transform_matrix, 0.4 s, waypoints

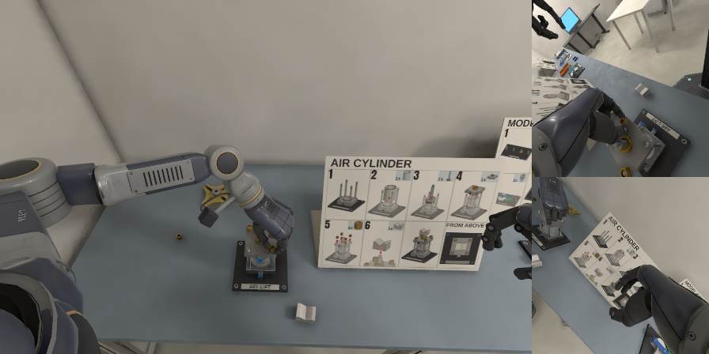R 403 -293 290, 0 0 -100, 87 50 0, 34, tips 15 22 125, 23 71 125, 6 71 125, -10 41 66, -21 39 60. L 414 87 130, 0 0 -100, 18 98 0, 2, tips 15 -35 124, 17 -59 125, 7 -45 63, -10 -43 56, -22 -42 51. Base. Head 15 45. Camera 113 20 667, 68 18 -71, 26 -97 0
right matrix: -0.499 0.866 -0.005 0.403 0.867 0.499 0.000 -0.293 0.003 -0.004 -1.000 0.290; gripper: 0.034; thumb: 0.015 0.022 0.125; index: 0.023 0.071 0.125; middle: 0.006 0.071 0.125; ring: -0.010 0.041 0.066; little: -0.021 0.039 0.060
left matrix: -0.984 0.177 -0.001 0.414 0.177 0.984 -0.001 0.087 0.001 -0.001 -1.000 0.130; gripper: 0.002; thumb: 0.015 -0.035 0.124; index: 0.017 -0.059 0.125; middle: 0.007 -0.045 0.063; ring: -0.010 -0.043 0.056; little: -0.022 -0.042 0.051
base: 0.000 0.000 0.000
head: 0.263 0.787

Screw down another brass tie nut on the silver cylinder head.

right matrix: -0.499 0.866 -0.005 0.402 0.867 0.499 -0.001 -0.293 0.002 -0.004 -1.000 0.290; ring: -0.010 0.041 0.065
left matrix: -0.929 -0.371 0.000 0.413 -0.371 0.929 0.007 0.088 -0.003 0.006 -1.000 0.130; gripper: 0.007; thumb: 0.016 -0.032 0.124; index: 0.016 -0.062 0.125; middle: 0.007 -0.044 0.063; little: -0.021 -0.041 0.051
head: 0.263 0.784
